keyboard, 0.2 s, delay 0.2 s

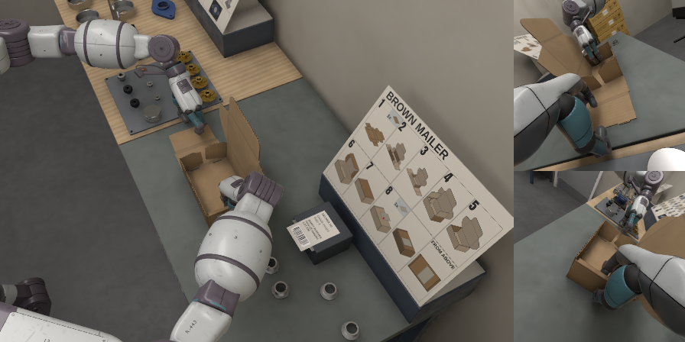R -62 1171 705, 3 100 -4, -45 5 89, 3, tips 22 46 152, 31 70 153, 5 70 153. L -205 1180 1024, 10 98 -14, -59 17 79, 30, tips 25 -23 133, 24 -92 135, 8 -54 93. Base. Camera 1201, 0 81 59, 100 0 0

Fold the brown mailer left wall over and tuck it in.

R> f9 s1 x3 L> f11 s1
